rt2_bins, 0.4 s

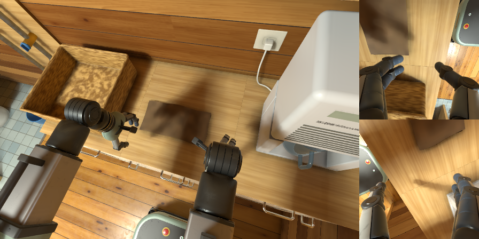R 601 -144 98, 18 5 -98, 93 -35 15, 126, tips 0 -75 146, 12 73 147, -12 74 147. L 603 173 104, 10 -1 -100, -100 1 -10, 60, tips 0 39 145, 12 -38 146, -12 -38 146. Camera 494 -148 705, 31 24 -92, 29 -94 -15

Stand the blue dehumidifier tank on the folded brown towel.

0 128 56 132 176 96 56 0 128 128 128 128 128 128 128 128 128 127 143 173 128 129 130 133 128 128 128 128 128 128 128 128 128
